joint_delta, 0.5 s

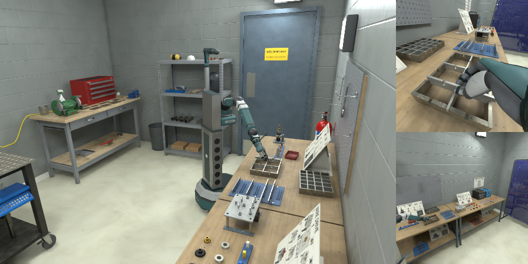R joints 97 67 61 -1 51, -7 -804 54, 41 -45 -79, -72 -70 2, 5, tips 15 37 124, 21 57 125, 4 57 124. Torso joints 639. Base. Camera -1169 -2324 900, 35 88 -32, 93 -38 -3

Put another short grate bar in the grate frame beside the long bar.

R499500496505501505t501497500i500502500m500502500 B500500500
